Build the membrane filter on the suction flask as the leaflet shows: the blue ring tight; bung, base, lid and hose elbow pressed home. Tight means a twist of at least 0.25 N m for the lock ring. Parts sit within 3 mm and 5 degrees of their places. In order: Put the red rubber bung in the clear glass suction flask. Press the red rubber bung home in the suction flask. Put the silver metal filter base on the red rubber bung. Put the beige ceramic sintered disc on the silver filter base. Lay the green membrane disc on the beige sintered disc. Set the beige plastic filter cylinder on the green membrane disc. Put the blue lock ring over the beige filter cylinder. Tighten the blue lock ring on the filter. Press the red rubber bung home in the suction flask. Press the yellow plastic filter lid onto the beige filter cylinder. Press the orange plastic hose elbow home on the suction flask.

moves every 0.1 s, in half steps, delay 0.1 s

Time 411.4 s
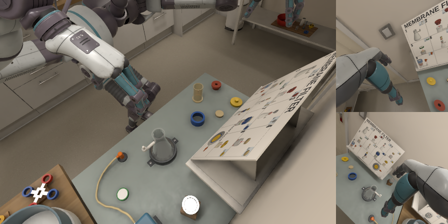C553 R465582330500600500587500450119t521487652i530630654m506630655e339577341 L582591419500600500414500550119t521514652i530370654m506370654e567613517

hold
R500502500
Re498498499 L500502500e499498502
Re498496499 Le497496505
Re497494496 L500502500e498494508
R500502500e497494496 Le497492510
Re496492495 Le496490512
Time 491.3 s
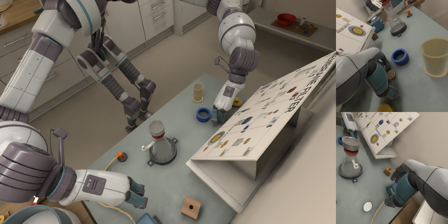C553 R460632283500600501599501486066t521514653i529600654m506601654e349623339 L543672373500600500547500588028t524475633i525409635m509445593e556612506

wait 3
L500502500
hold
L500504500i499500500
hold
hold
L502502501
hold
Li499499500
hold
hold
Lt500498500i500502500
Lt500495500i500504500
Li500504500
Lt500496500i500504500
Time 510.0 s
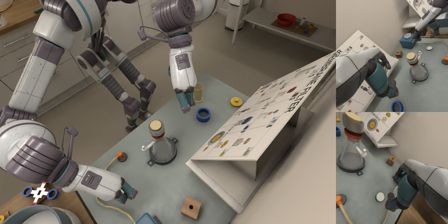C553 R449650289501600500594499466029t524524633i524593636m508554593e338642354 L505618351501600500481500598025t524473633i525410635m509445593e551573483

R488538505500506500500 L548526542501522503500
R493538505 L549526545501522503500
R495538504 L549524545502522501500e523524558
R497536501 L546524541500520500500
R497532501 L541522534500518500500
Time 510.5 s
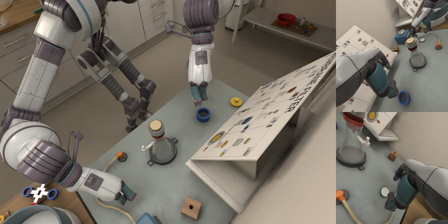C553 R447660291501600500593500462029t525524633i524592636m508554593e336647359 L517624362500600500501500600025t524473633i525410635m509445593e558579497

R499526502 L531520526502512501500
R500516500 L520508518502508501500
L510502510
L503500504500502500500
hold
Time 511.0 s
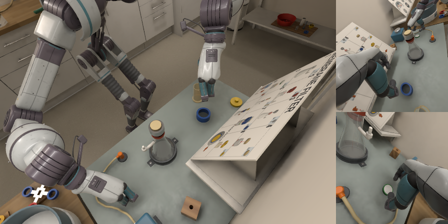C553 R446664291500600500593500462029t525524633i524592636m508554593e336649361 L523627367500600500509500600025t524473633i525410635m509445593e559583502

hold
hold
R500502500
R500504500
R500508500
R500510500
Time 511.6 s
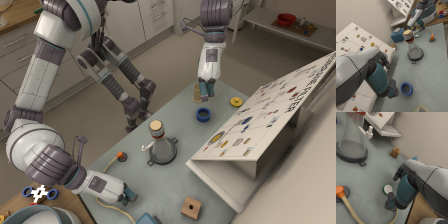C553 R446665291500600500593500462029t525524633i524592636m508554593e336649361 L523627367500600500509500600025t524473633i525410635m509445593e559582502

R499510502
R501508503
R503508504
R504508502
R500508500
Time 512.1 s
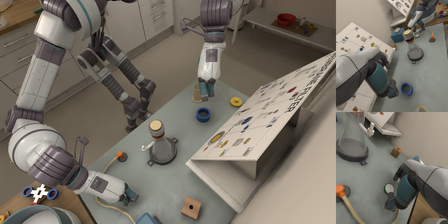C553 R447667291500600500593500462029t525524633i524592636m508554593e336650362 L523627367500600500509500600025t524473633i525410635m509445593e559582502

R497506501
R497508501
R500508500
R501510498
R501508498
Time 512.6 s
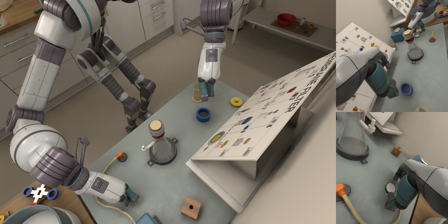C553 R446669291500600500593500462029t525524633i524592636m508554593e336650362 L523627367500600500509500600025t524473633i525410635m509445593e559582502

R500508500
R500508500
R502510501
R500508500
R500508500
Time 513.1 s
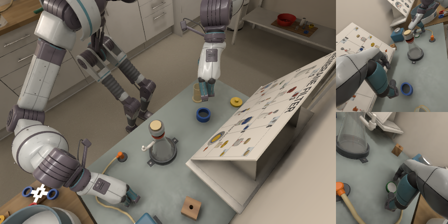C553 R447671291500600500593500462029t525524633i524592636m508554593e336651363 L523627367500600500509500600025t524473633i525410635m509445593e559582502

R501508498
R501510498
R500508500
R498508499
R500500500
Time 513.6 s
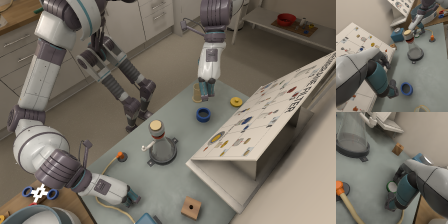C553 R447673291501600500593499462029t525524633i525592635m508554593e336652363 L523626367500600500509500600025t524473633i525410635m509445593e559582502

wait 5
Ri500499500
R498502499
hold
hold
R500502500
hold
hold
hold
Rt499503500i500497500
Rt499505500i500495500
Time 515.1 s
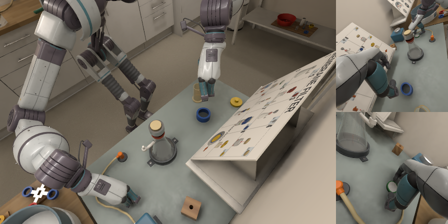C553 R447673291501600500593500462028t525524633i525592635m508554593e336652363 L523627367500600500509500600025t524473633i525410635m509445593e559582502

Ri501495500
R500502500t500504500i500495500
Rt500498500i500500501
Rt501500500i500499500m500500499
Rt501502499i501498499m500499496
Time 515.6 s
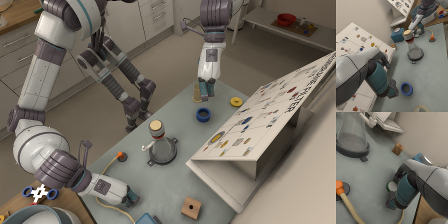C553 R447673291501600500593500462023t524527633i525587635m508554593e336652363 L523627367500600500509500600025t524473633i525410635m509445593e559582502

Ri500498499
Rt500503499i500497499m500500496
R500502500m500500496
Rt500502500i501496499m500500496
Rm500500496
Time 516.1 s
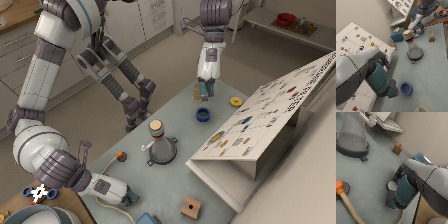C553 R447673291500600500593500462020t525529633i525586635m508554586e336652363 L523627367500600500509500600025t524473633i525410635m509445593e559582502

R500504500
Rm500501497
hold
R500502500
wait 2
R500498500
R500494500
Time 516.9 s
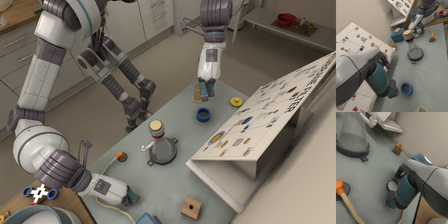C553 R447673291500600500593500462020t525530633i526586635m508555582e336651363 L523627367500600500509500600025t524473633i525410635m509445593e559583502

R500492500
R502492501t499503499m500501499
R502492501
hold
hold
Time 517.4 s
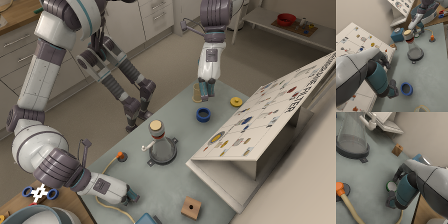C553 R447671291500600500593500462020t524530633i526586635m508555581e336651363 L523627367500600500509500600025t524473633i525410635m509445593e559582502

hold
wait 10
R501494498
R499484497
R499472497
R500462500
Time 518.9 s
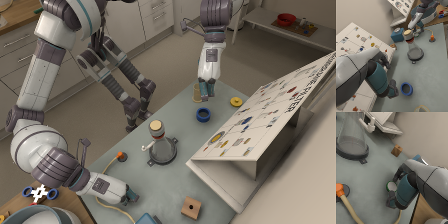C553 R447668291500600500593500462020t524530633i526586635m508556581e336650362 L523627367500600500509500600025t524473633i525410635m509445593e559582502

R503454499
R503448499
R503446499
R502448501
R502450501
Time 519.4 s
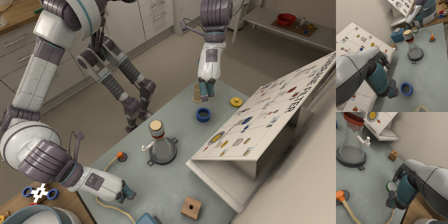C553 R447657291500600500593500462020t524530633i526586635m508556581e336645358 L523627367500600500509500600025t524473633i525410635m509445593e559582502

R499450502
R499448502
R498448504
R499446502
R501446503
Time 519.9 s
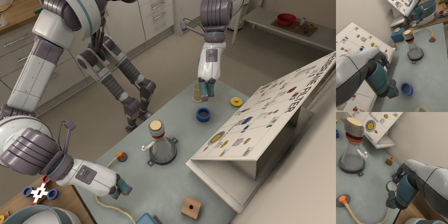C553 R447644291500600500593500462020t524530633i526586635m508556581e337640354 L523627367500600500509500600025t524473633i525410635m509445593e559582502

R503446504
R506446506t501503499i500497500
R509448509
R513452514
R517458518i500495499
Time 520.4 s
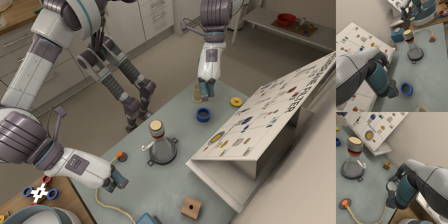C553 R448631293500600500593500462020t524530633i525586636m508556581e338632349 L523627367500600500509500600025t524473633i525410635m509445593e559582502

R521460520
R525466525
R529472530
R534478534
R537482536
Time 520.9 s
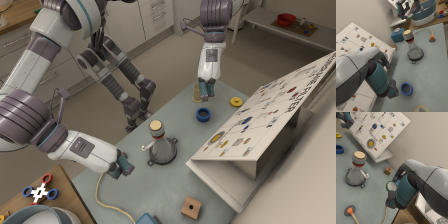C553 R454622299500600500593500462020t525530633i525586636m508556581e339625345 L523627367500600500509500600025t524473633i525410635m509445593e559582502

R539488537
R539490537500500500500e510476485
R536492535
R536492535
R535494537
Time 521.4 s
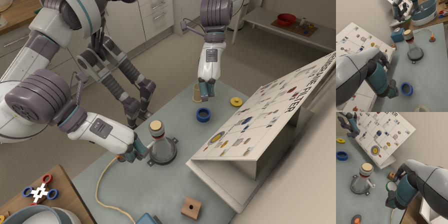C553 R465619309499600500593501462020t525530633i525586636m508556581e342616340 L523627367500600500509500600025t524473633i525410635m509445593e559583502

R535494540
R535492540
R535490540
R534494539
R532500538
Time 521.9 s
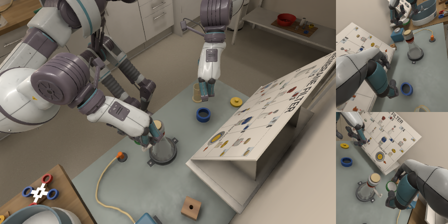C553 R472617318499600500593501462020t525530633i525586636m508556581e343608337 L523627367500600500509500600025t524473633i525410635m509445593e559583502

R531506539
R529510543
R526514539
R523514533
R517512523
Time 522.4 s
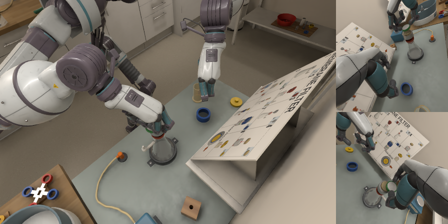C553 R480620328500600500593500462020t525530633i525585636m508556581e349607334 L523627367500600500509500600025t524473633i525410635m509445593e559583502

R511508517
R505506512
hold
hold
hold
R498502499504500497500
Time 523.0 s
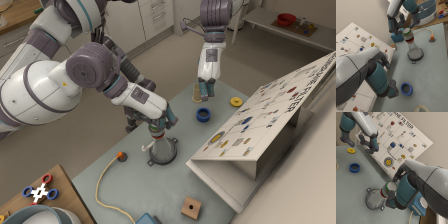C553 R482621331500600500593500462020t525530633i525585636m508556581e351608334 L523627367500600500509500600025t524473633i525410635m509445593e559583502

R497502501506500494500
R496504500507500492500
R495504502505500491500
R496504500505500491500
R497504501507500492500
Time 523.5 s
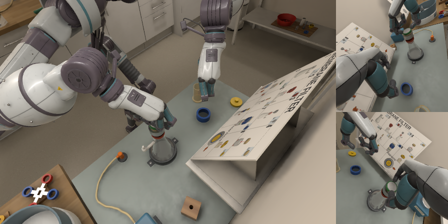C553 R481622331505600504593496462020t525530633i525585636m508556581e347608336 L523627367500600500509500600025t524473633i525410635m509445593e559583502

hold
hold
hold
hold
hold
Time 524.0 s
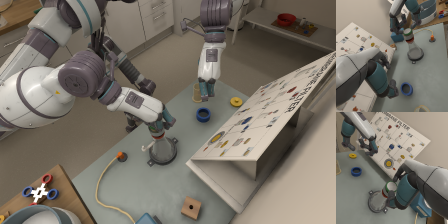C553 R481622331508599507592495462020t525530633i525586636m508556581e345610337 L523627367500600500509500600025t524473633i525410635m509445593e559583502

R499500497
R498500495
R500498496
R502498496
R501498498
Rt499503499i501495498
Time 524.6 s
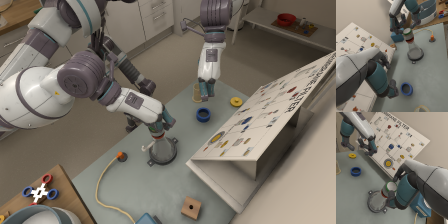C553 R481622330508599507592495462020t525530633i525586636m508556581e345610337 L523627367500600500509500600025t524473633i525410635m509445593e559583502

hold
hold
hold
hold
R500502500
R500504500
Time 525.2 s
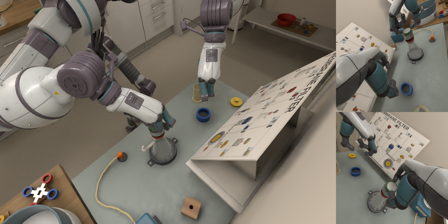C553 R481622330508599506592495462020t524530634i525585636m508556581e345610337 L523627367500600500509500600025t524473633i525410635m509445593e559583502

R500504500
R499504502
hold
R500504500
hold
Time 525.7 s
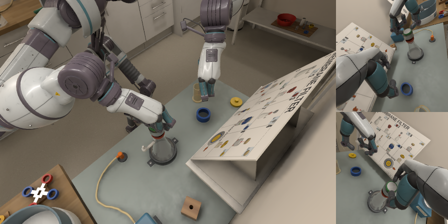C553 R481623331508599506592495462020t524530634i525585636m508556581e345610337 L523627367500600500509500600025t524473633i525410635m509445593e559583502

R500504500
R500504500
R500504500
R500500500
hold
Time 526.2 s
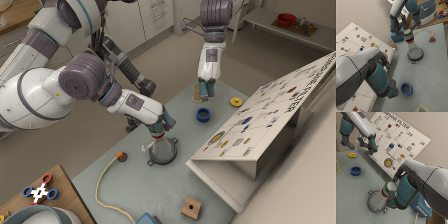C553 R481623331508599506592495462020t524530633i525585636m508556581e345611337 L523627367500600500509500600025t524473633i525410635m509445593e559583502

hold
hold
hold
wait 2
R501500498t500501499i500498499
Rt500499500i500501500
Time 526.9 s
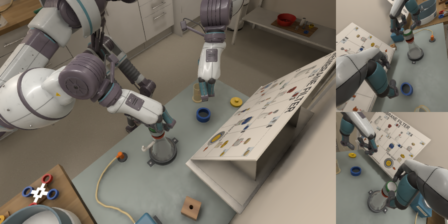C553 R481623331508599507592495462020t524530633i525585636m508556581e345611337 L523627367500600500509500600025t524473633i525410635m509445593e559583502

hold
Ri500501500
Rt500497500i500503500m500499503
Rt500495500i499506500m500499507
Rt500496500m500499509
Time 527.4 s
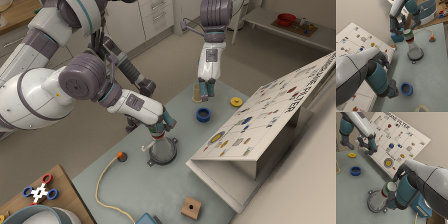C553 R481623330508599507592495462024t524527633i525588636m508555583e345610337 L523627367500600500509500600025t524473633i525410635m509445593e559583502

Rm500500507
Ri500500499m500500505
hold
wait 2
Lt500501502i500498504m500500502
Lt501507511i500489513m499498516
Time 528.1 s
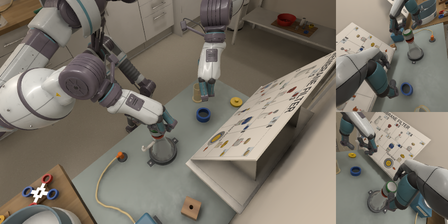C553 R481623330508599506592495462028t524524633i525591635m508554592e345610337 L523627367500600500509500600025t524473633i525410635m509445593e559583502

Lt501521518i502474518m498481542
Lt499532516i503467513m497444555
Lt498529507i505475504m498431540
Lt497517500m499448515
Lt498507498m500476501
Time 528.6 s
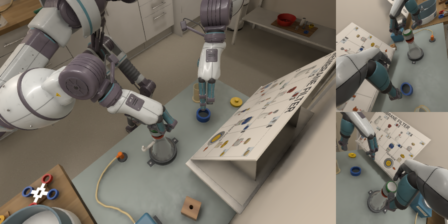C553 R481623330508599507592495462028t524524633i525591635m508554592e345610337 L523627367500600500509500600102t523506654i528373654m506394653e559583502

Lt499504499m500492500
Lm500497500
hold
Lt500496501
R500498500 L499500502t500491502i500504501m500504500
R500492500 L497500505t500489501i500507501m500507500
R498484499 L498500512t500489501i500509501m500510500
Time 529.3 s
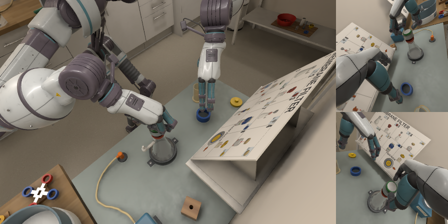C553 R481623330508599507592495462028t524524633i525591635m508554592e345610337 L523627367500600500509500600114t522507653i530374655m505372655e559583502

R498476499 L498502520500498500500t500489500i500509500m500510500
R494474494 L500506525t500489500i500510500m500510500
R488474489501500498500 L499508527t500490500i500510500m500510500
R481482481508502493500 L499506527500498500500t500491500i500510500m500511500
R473490474517506489500 L497504526t500497500i500510500m500511500
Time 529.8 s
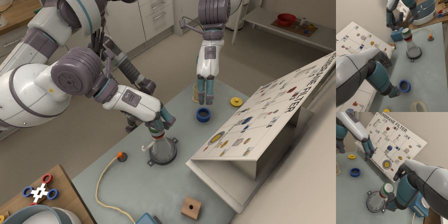C553 R480618329508599507592495462028t524524633i525591635m508554592e344608337 L523628372500600500508500600084t522492654i529389655m506387655e560583507

R469498469525508486500 L497504526t500498500i500503500m500505500
R469500469526508485500 L496506525502498501500t500498500i500503500m500504500
R471502469527508483500 L496508528
R471504469526508485500 L498508529t500501500i501500500m500501500
R470502468526508485500 L496508528500498500500t500496500i500503500m500502500e505498528
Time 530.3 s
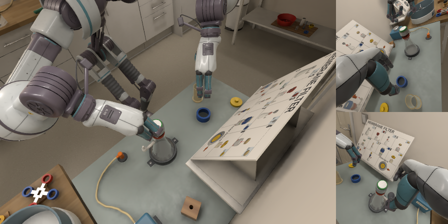C553 R473616322523593527589491455028t524524633i525591635m508554592e343630345 L522629380500600500506500600068t522486654i529398655m506398655e562585514

R469502469526508485500 L496506528t500501500i500499500m500501500
R469504469526508485500 L498506529500498500500t500497500i500502500m500502500
R471510470526508485500 L500506530t499500500i500500499m500500499
R474516472526508485500 L500506530502498501500m500499500
R478522474527508483500 L498508529m500499500
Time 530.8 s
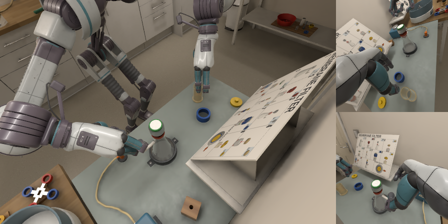C553 R466617315538581545584490446028t524524633i525591635m508554592e343644353 L521631387500600500505500600065t521485654i530399654m506399654e563585521

R482528479527508483500 L496512525500498500500
R486532483526508485500 L497516523500498500500
R491536488526508485500 L498520521
R492540493526506485500 L498522521502498501500
R494544494526508485500 L499526518
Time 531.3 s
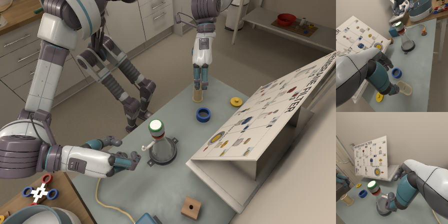C553 R462622312551564557579492439028t524524633i525591635m508554592e345655360 L521634392500600500503500600066t521485654i530399654m506399654e563587525

R497542496526508482500 L500526513500498500500e501508514
R498544499526508482500 L501528512500498500500
R497546501527508483500 L499528511500498500500
R497542501525508486500 L500526509500498500500
R498538499523506487500 L500522509
